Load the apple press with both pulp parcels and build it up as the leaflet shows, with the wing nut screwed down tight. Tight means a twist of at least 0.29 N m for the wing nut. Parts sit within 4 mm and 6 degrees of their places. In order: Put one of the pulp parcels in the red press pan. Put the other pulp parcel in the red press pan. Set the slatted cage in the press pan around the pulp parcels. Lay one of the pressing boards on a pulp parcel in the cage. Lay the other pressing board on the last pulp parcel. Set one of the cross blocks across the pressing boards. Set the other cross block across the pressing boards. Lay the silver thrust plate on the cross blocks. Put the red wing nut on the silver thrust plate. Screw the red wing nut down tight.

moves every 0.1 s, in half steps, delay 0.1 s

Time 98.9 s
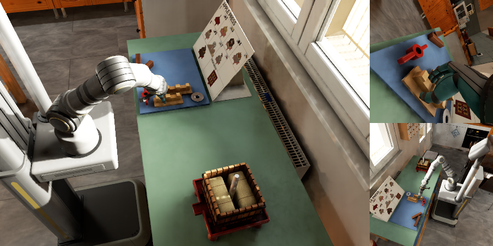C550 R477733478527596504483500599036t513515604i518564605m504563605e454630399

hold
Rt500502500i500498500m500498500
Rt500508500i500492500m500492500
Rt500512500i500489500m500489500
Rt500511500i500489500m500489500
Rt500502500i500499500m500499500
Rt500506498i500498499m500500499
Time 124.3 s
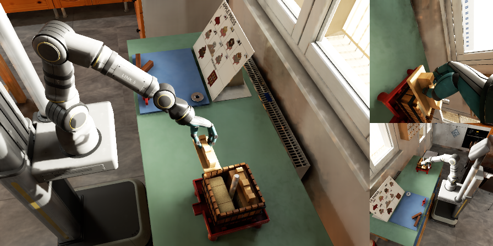C550 R517691384513587452596501527015t513526604i518553605m503554605e418610408

R520508435
R520510427
R525508423
R527506425
R524502433
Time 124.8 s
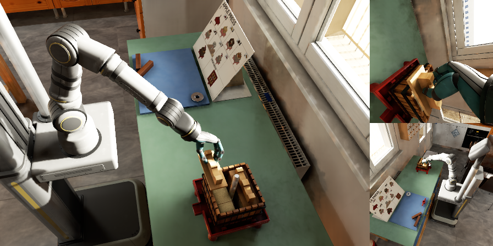C550 R521693370512587452596501527015t513526604i518553605m503554605e427613409

R519500447
R512500459
R510500473e531518518
hold
hold
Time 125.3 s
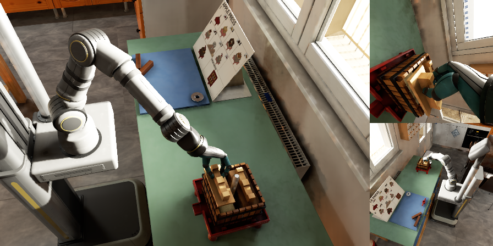C550 R525694359513587452596501527015t513526604i518553605m503554605e437618413

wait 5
R500500500
hold
hold
hold
R502502500
R506504498
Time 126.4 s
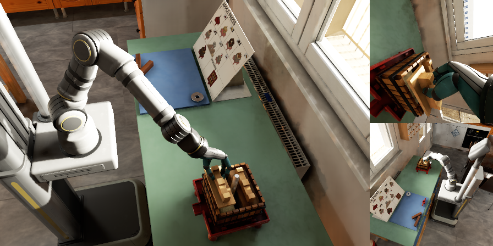C550 R525694359513587452596501527015t513526604i518553605m503554605e438618414

R508504496e514510507
R508504494500502500500e515512509
R508506494e515512511
R508506496500502498500e515510509
R506508496
